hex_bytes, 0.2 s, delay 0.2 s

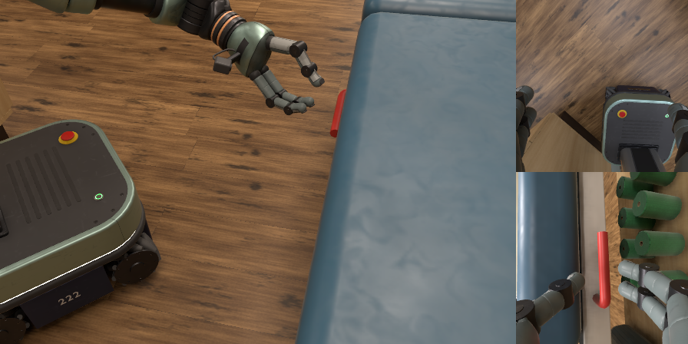R 56 471 632, 74 31 -60, -33 94 8, 32, tips 0 -26 146, 12 24 146, -12 24 146. L -329 359 1199, 0 100 0, 52 0 -86, 126, tips 0 75 145, 12 -74 147, -12 -74 147. Camera 1078, -3 71 70, 100 4 0

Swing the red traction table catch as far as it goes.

80E8128BE800800800BDF800800800800800800800800800800800800800800800000800800800800800800800800800
